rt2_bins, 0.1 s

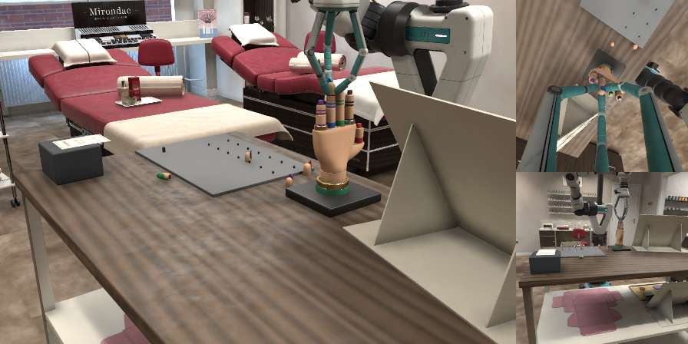R 438 39 1090, 1 -1 -100, -100 6 -1, 10, tips 0 -13 198, 10 5 198, -9 4 197. Base. Camera 1196 757 1285, -59 -74 -33, -78 63 -2

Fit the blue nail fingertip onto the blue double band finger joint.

0 128 128 127 128 128 128 255 128 128 128 128 128 128 128 128 128 128 128 128
